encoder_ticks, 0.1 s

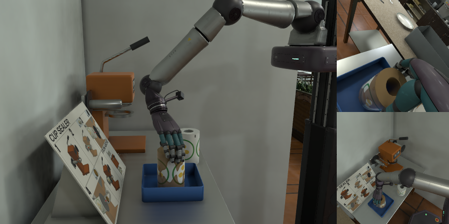R joints -10 88 -22 52 -114 -70 40, 602 104 124, 0 0 -100, -28 96 -1, 96, tips 15 -11 123, 21 105 124, 4 105 125, -13 99 122, -28 99 105. Torso joints 912. Base. Camera 836 1015 476, -23 -95 -22, -97 24 0
1932,3048,1794,2638,746,1256,2506,96,15,-11,123,21,105,124,4,105,125,-13,99,122,-28,99,105,912,0,0,2048

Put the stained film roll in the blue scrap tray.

1929,3029,1791,2655,745,1251,2505,96,15,-24,117,21,116,119,4,116,120,-13,116,117,-28,113,96,912,0,0,2048
